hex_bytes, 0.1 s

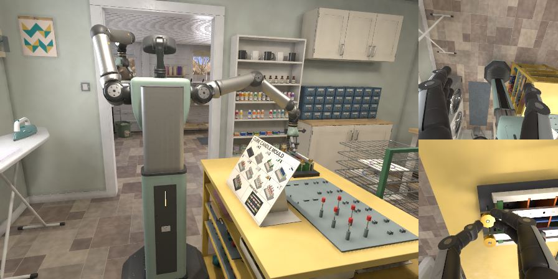R 563 484 1616, -1 100 -2, 22 -2 -98, 17, tips 0 -18 145, 23 13 145, 0 17 146, -23 93 138. L -591 72 1771, 0 100 0, 97 0 24, 126, tips 0 76 145, 23 -74 147, 0 -74 147, -23 -74 147. Base. Camera 1432, 1 26 96, 100 -3 0

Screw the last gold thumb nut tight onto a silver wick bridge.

7F97F08017FE7FEA91FA8800800800800800800800800800800800800800800800800800800000800800800800800800800800800800800800800800800
